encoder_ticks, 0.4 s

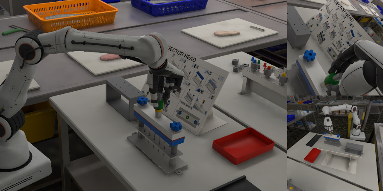R joints 57 18 70 5 100 -109, 480 -405 1084, 0 0 -100, 94 33 0, 25, tips 21 41 176, 33 86 178, 8 88 178, -14 61 80, -31 60 72. Torso joints 383. Base. Camera -518 -1332 1811, 62 63 -46, 72 -69 4
2701,2256,2849,2109,3187,804,25,21,41,176,33,86,178,8,88,178,-14,61,80,-31,60,72,383,0,0,2048

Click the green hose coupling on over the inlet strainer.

2703,2257,2850,2109,3188,801,10,23,69,167,30,71,173,8,74,172,-14,61,79,-31,60,72,383,0,0,2048
